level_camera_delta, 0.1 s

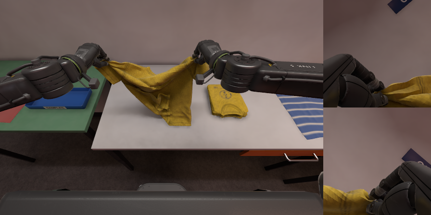R 125 271 415, -15 77 62, -19 -64 75, 0, tips 12 32 104, 19 43 106, 4 44 108, -11 39 103, -23 40 92. L -198 271 396, 16 77 62, -16 63 -76, 0, tips 13 -33 104, 19 -42 105, 3 -40 105, -10 -39 102, -23 -40 92. Base. Head 0 54. Camera 1453, 0 81 58, 100 0 0

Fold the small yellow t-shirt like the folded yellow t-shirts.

R514456494509501502500t508544469i495472483m501482489r500500500l500500500 L498456511510503499500t507458469i494527483m502513492r500500500l500500500 B500500500
